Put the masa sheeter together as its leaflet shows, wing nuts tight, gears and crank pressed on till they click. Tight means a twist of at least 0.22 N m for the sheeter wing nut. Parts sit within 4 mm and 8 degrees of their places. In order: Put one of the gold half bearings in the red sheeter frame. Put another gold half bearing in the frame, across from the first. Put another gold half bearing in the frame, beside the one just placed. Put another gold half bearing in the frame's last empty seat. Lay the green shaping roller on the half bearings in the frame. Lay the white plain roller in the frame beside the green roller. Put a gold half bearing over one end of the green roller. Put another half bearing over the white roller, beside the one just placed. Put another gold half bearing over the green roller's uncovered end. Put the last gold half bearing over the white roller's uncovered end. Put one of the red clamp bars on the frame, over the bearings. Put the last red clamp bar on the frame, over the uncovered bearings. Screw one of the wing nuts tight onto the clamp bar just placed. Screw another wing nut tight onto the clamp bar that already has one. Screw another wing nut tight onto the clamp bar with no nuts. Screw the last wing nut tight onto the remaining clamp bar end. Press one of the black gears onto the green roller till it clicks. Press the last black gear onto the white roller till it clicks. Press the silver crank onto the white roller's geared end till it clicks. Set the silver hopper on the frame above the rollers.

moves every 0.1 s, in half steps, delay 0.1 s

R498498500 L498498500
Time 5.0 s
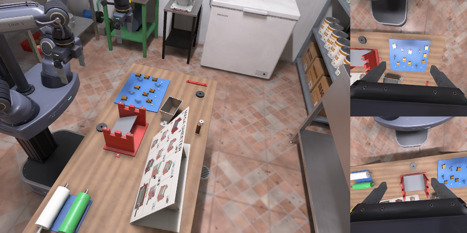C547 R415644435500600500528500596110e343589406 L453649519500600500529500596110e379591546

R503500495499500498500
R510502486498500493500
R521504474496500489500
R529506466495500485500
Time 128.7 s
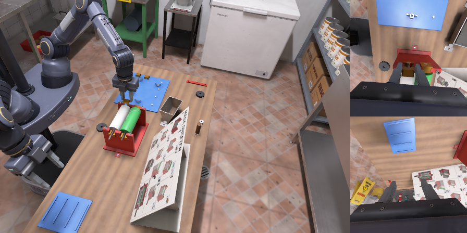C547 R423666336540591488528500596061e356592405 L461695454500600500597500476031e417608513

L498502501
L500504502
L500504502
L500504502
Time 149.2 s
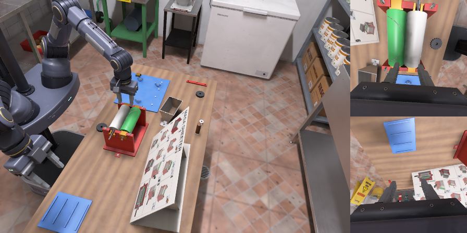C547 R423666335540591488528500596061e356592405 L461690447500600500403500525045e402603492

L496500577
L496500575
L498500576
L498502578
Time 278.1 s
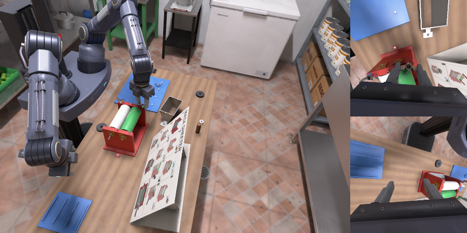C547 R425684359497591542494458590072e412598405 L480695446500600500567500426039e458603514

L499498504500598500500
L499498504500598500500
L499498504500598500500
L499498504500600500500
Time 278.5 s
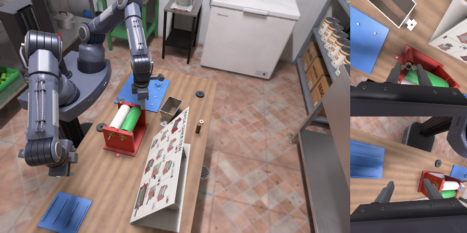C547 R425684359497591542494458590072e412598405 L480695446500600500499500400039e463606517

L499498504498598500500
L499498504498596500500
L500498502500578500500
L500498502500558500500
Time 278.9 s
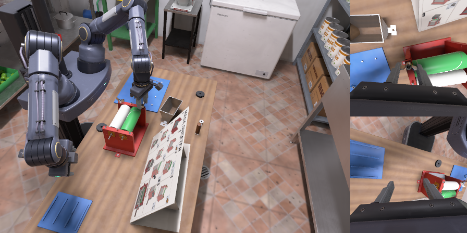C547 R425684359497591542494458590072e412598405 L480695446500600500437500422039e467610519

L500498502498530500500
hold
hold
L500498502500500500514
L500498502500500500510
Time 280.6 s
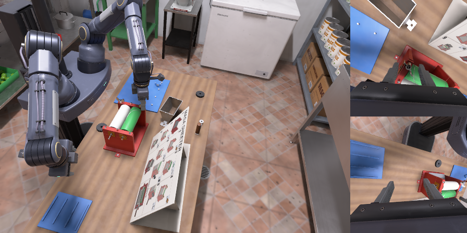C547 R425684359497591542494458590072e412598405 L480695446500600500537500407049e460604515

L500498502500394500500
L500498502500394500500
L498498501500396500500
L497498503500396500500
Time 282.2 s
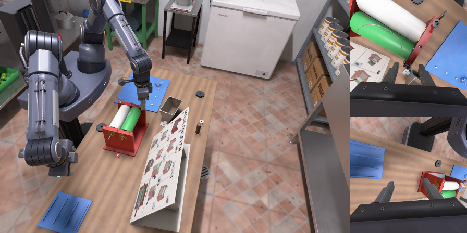C547 R425684359497591542494458590072e412598405 L480695446499600500462500593049e436597499

L498498501500396500500
L498498501500394500500
L497500503500396500500
L500498502500396500500
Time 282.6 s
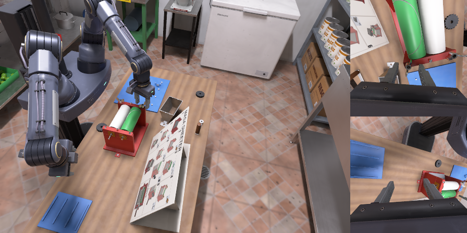C547 R425684359497591542494458590072e412598405 L480695446499600500408499539049e430598494

L499498504500394500500
L500498502500394498500
L498500501500398498500
L498498501500418500500
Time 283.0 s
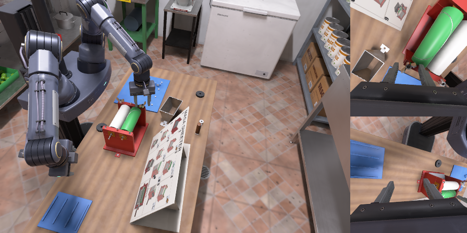C547 R425684359497591542494458590072e412598405 L480695446500600500407500462049e424601488

L499498504500440500500
L500498502498468500500
hold
hold
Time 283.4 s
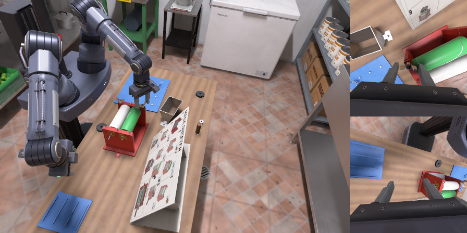C547 R425684359497591542494458590072e412598405 L480695446500600499427499431049e422601487

L499498504500500500479
hold
hold
hold
hold
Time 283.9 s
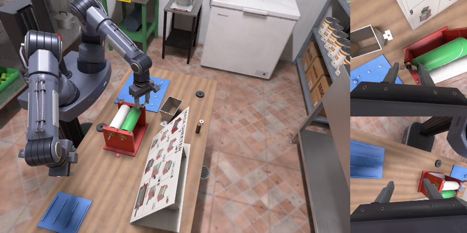C547 R425684359497591542494458590072e412598405 L480695446500600499428499431039e422601487

hold
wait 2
L500500502500522500500
L500500502500546500500
L500500502500570500500
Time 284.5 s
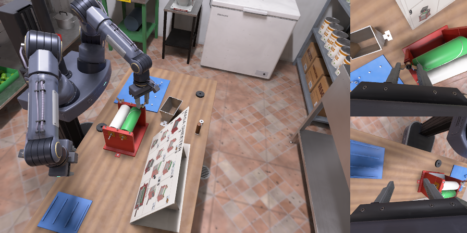C547 R425684359497591542494458590072e412598405 L480695446500600499420499440039e423601488

L500500502500588500500
L500500502500594500500
L498500501500598500500
L498500501498598500500
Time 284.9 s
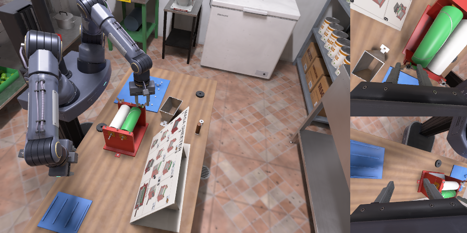C547 R425684359497591542494458590072e412598405 L480695446499600500400499500039e429599493

L498500501498598500500
L498500501498600500500
L498500501498600500500
L498500501498598500500
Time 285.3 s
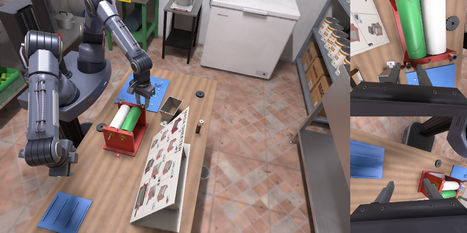C547 R425684359497591542494458590072e412598405 L480695446499600500426500567039e435597497

L498500501498600500500
L498500501498600500500
L497500503498598500500
L497500503498598500500
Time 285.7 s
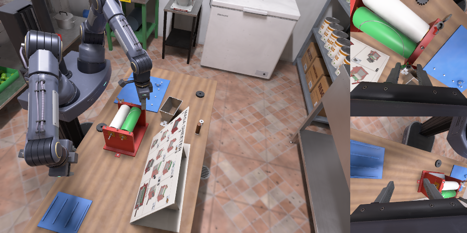C547 R425684359497591542494458590072e412598405 L480695446500600500491500600039e441597502

L497500503498598500500
L497500503500598500500e523504514
L497500503500600502500e523506514
L497500503500598502500
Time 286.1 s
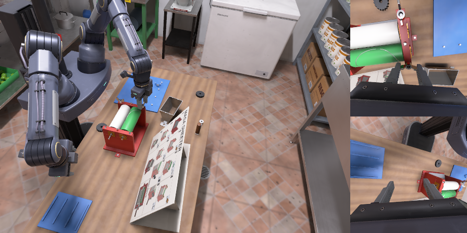C547 R425684359497591542494458590072e412598405 L480695446500600500560500580039e446598506

L497500503500600500500
L497500503500598500500
L497500505500600500500
L497500505500598500500
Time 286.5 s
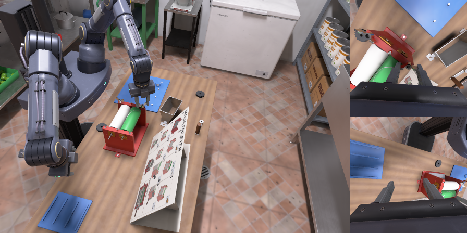C547 R425684359497591542494458590072e412598405 L480695446500600500598500518039e451599510

L499500506500596500500
L499500506500598500500
L499500504500600500500
L499500504500600500500
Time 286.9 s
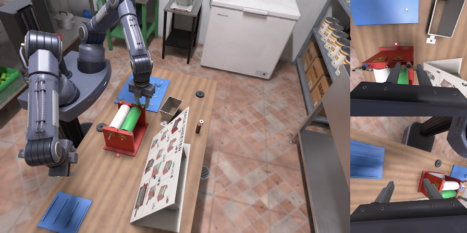C547 R425684359497591542494458590072e412598405 L480695446500600500585500447039e457602513

L499500504500598500500
L499500504500598500500
L499500504500600500500
L499500504500598500500
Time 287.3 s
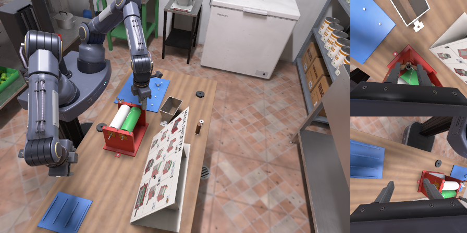C547 R425684359497591542494458590072e412598405 L480695446500600500528500404039e462605516

L499500504500600500500
L500500502500596500500
L500500502500596500500
L500500502500578500500
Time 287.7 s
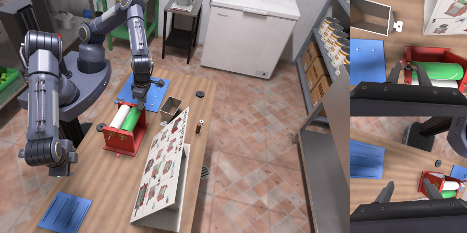C547 R425684359497591542494458590072e412598405 L480695446500600500455500411039e466609519

L500500502500554500500
L500500502498530500500
L500500502498510500500
hold
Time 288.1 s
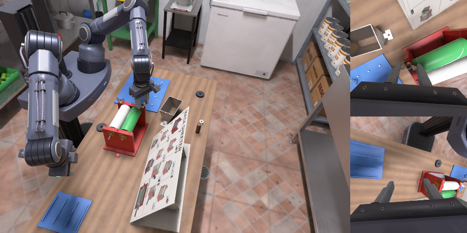C547 R425684359497591542494458590072e412598405 L480695446500600500427500431039e468611519

hold
L500500502500500500515
L500500502500500500510
hold
hold
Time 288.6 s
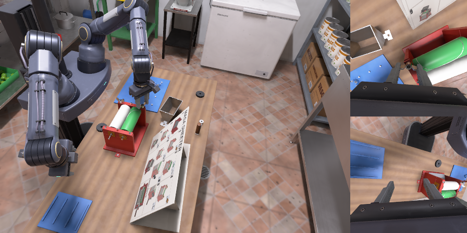C547 R425684359497591542494458590072e412598405 L480695446500600500427500432053e468611519

hold
hold
hold
hold
L498498501498488500500
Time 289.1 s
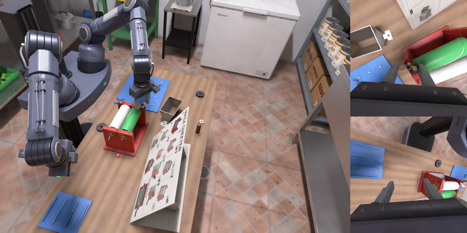C547 R425684359497591542494458590072e412598405 L480695446500600500427500432049e468611519

L499498504498466500500
L499498504500440500500
L498498501500416500500
L498498501500400500500
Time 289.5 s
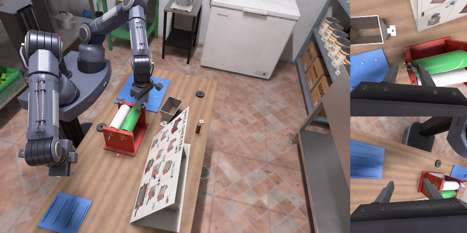C547 R425684359497591542494458590072e412598405 L480695446500600499461499408049e465608518

L499498504500396500500
L500498502500396500500
L498498501500398500500
L500498502500396500500
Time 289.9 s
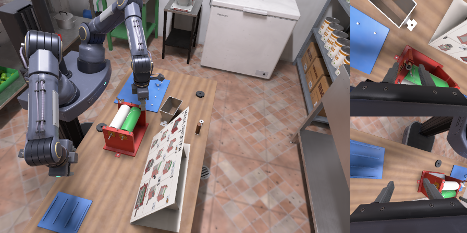C547 R425684359497591542494458590072e412598405 L480695446500600499537499407049e460604515

L499498504500394500500
L497498503500394500500
L498498501500394500500
L500498502500398502500
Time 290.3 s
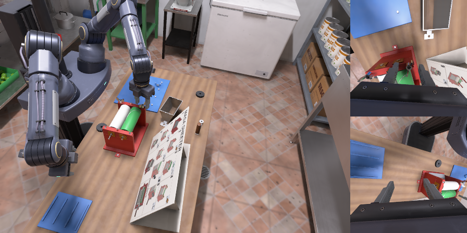C547 R425684359497591542494458590072e412598405 L480695446500600500592500461049e455601512

L499498504500396502500
L499498504500396500500
L498498501500396500500
L498500501500396500500
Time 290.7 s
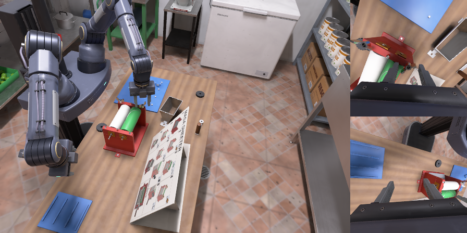C547 R425684359497591542494458590072e412598405 L480695446500600500593500537049e449599508

L500500502500394500500
L500498502500394500500
L500498502500396500500
L498498501500394500500
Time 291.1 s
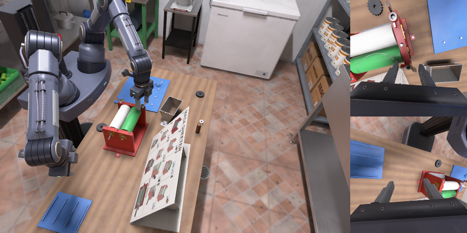C547 R425684359497591542494458590072e412598405 L480695446500600500540500592049e443597504

L497498503500394500500
L497498503500396500500
L499500504500394500500
L500500502500394500500
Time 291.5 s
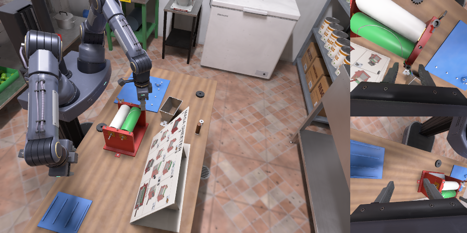C547 R425684359497591542494458590072e412598405 L480695446500600500462500592049e437597499

L500498502500398500500
L500498502500394500500
L500498502498396500500
L497498503498394500500
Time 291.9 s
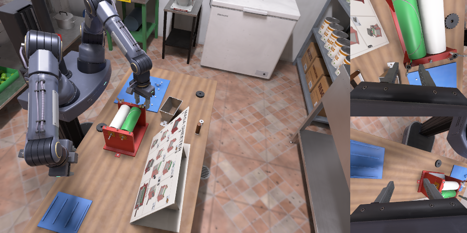C547 R425684359497591542494458590072e412598405 L480695446500600500408500540049e431598494

L497500503500394500500
L498500501500396500500
L500498502500398500500
L499498504500404500500
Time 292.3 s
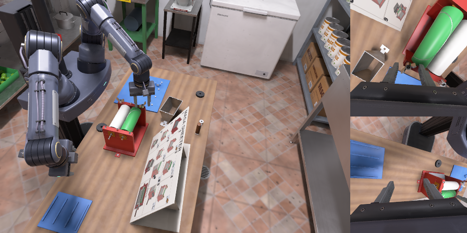C547 R425684359497591542494458590072e412598405 L480695446500600500407500462049e425600489

L499498504500428500500
L497500503500454500500e480514479
Le487512485
L500498502500496500500
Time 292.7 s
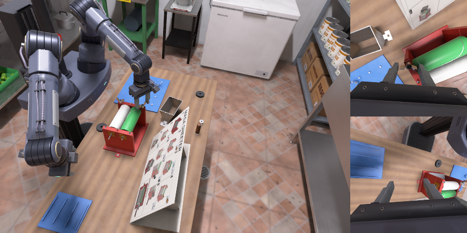C547 R425684359497591542494458590072e412598405 L480695446500600500427500431049e421602485

hold
L500498502500500500479
hold
hold
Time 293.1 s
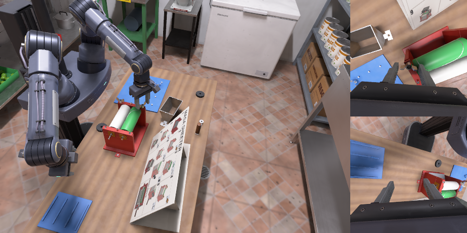C547 R425684359497591542494458590072e412598405 L480695446500600500428500431043e421603485

hold
hold
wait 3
L497500503500528500500
L497500503500558500500
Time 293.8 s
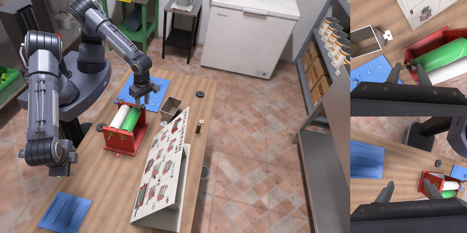C547 R425684359497591542494458590072e412598405 L480695446500600500426500432039e421602486

L497500503500574500500
L497500503500578500500
L497500503500580500500
L497500503498580500500
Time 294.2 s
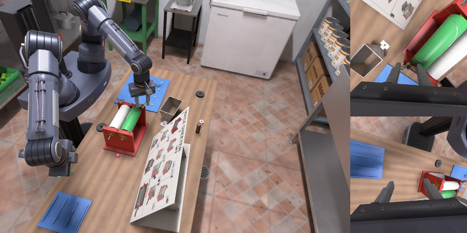C547 R425684359497591542494458590072e412598405 L480695446500600500402500480039e426600490

L497500503498582500500
L497500503500582500500
L497498503500582500500
L497498503500582500500
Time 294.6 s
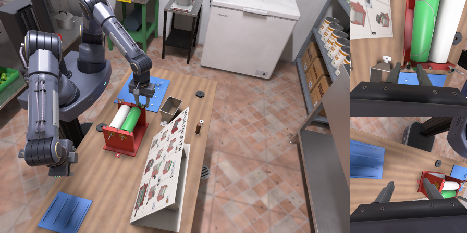C547 R425684359497591542494458590072e412598405 L480695446500600500408500540039e430598494

L497498503500580500500
L497498503500580500500
L497498503500580500500
L497500503498580500500
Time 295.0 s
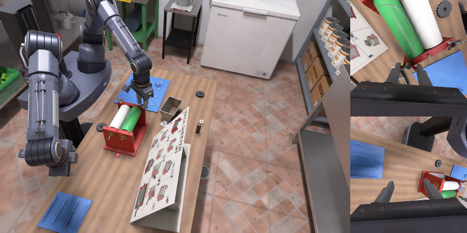C547 R425684359497591542494458590072e412598405 L480695446500600500446500584039e435597498

L497500503498582500500
L497500503500580500500
L497500503500580500500
L497500503500580500500
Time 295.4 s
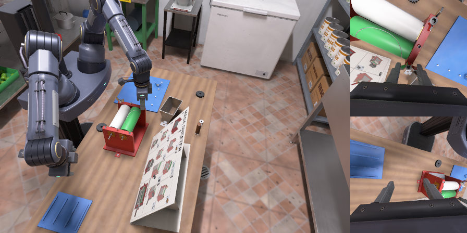C547 R425684359497591542494458590072e412598405 L480695446500600500504500600039e440597502

L497500503500580502500
L497500503500582502500
L497500503500580500500
L497500503500578500500
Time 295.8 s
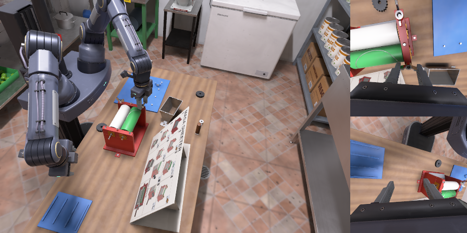C547 R425684359497591542494458590072e412598405 L480695446500600500560500580039e445598505

L497500503500578500500
L497500503500578500500
L497500503500580500500
L497500503500580500500
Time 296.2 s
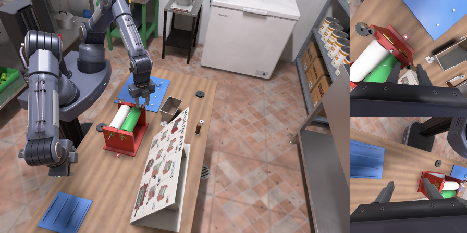C547 R425684359497591542494458590072e412598405 L480695446500600500594500533039e450599509

L497500503500578500500
L497500503500574500500
L497500503500570500500
L497500503500568500500
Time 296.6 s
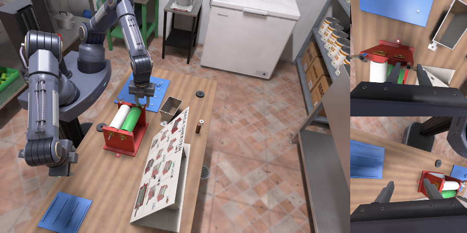C547 R425684359497591542494458590072e412598405 L480695446500600500597500476039e454601511

L497500503500564500500
L497500503500562500500
L497500503500556500500
L497500503500552500500
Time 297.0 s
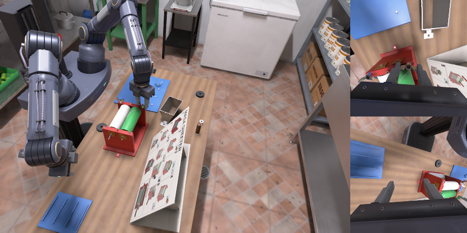C547 R425684359497591542494458590072e412598405 L480695446500600500575500434039e458603514

L497500503500550500500
L497500503500550500500
L497500503500548500500
L497500503500544500500
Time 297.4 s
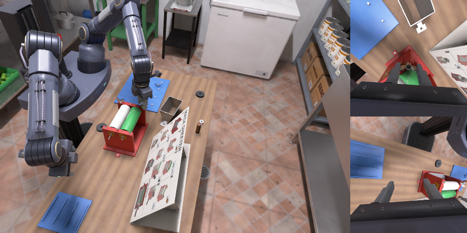C547 R425684359497591542494458590072e412598405 L480695446500600500545500411039e460604515

L497500503500540500500
L497500503500540500500
L499500504500538500500
L499498504500534500500
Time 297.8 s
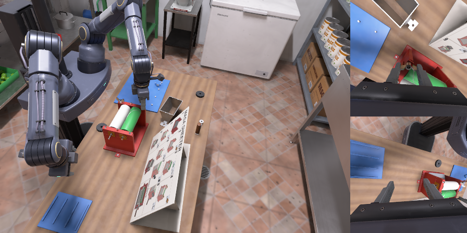C547 R425684359497591542494458590072e412598405 L480695446500600500516500401039e462606516

L499498504500532500500
L499498504500532500500
L497498503500532500500
L497500503500532500500
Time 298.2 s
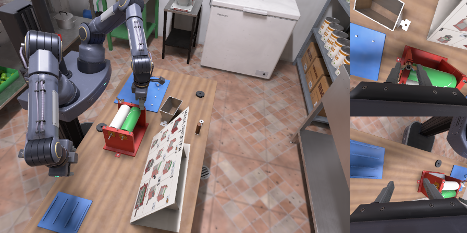C547 R425684359497591542494458590072e412598405 L480695446500600500491500400039e464607517

L497500503500532500500
L497500503500532500500
L497498503498532500500
L497498503498532500500
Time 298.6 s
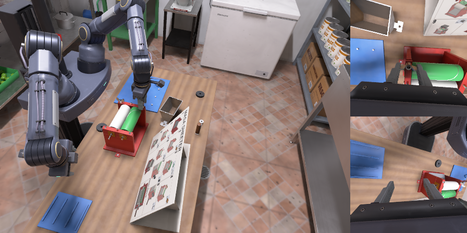C547 R425684359497591542494458590072e412598405 L480695446500600500468500405039e465608518

L497498503500530500500
L497498503500532500500
L497498503500532500500
L497498503500532500500
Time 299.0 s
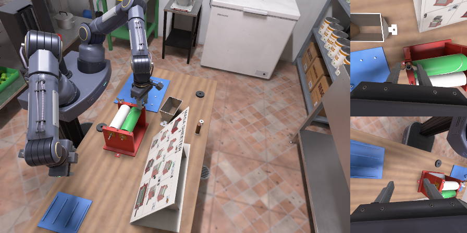C547 R425684359497591542494458590072e412598405 L480695446500600500446500416039e466609519

L497498503500532500500
L499498504500530500500
L499498504500530500500
L499498504500528500500
